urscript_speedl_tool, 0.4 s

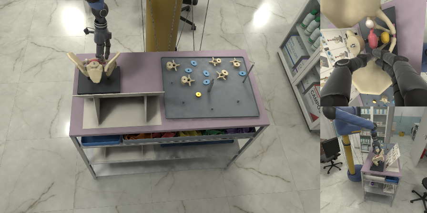R -235 1091 933, -4 97 -24, 17 25 95, 4, tips 0 -16 177, 15 6 176, -15 15 178. Base. Camera 2159, 5 86 51, 100 -6 0

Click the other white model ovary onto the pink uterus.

speedl(in_tool([0.002, -0.001, 0.011, 0.00, 0.00, 0.00]), a=5)
rq_move(255)
set_thumb([0.000, 0.000, 0.000])
set_index([0.000, 0.000, 0.000])
set_middle([0.000, -0.003, 0.002])
set_base([0.000, 0.000, 0.000])
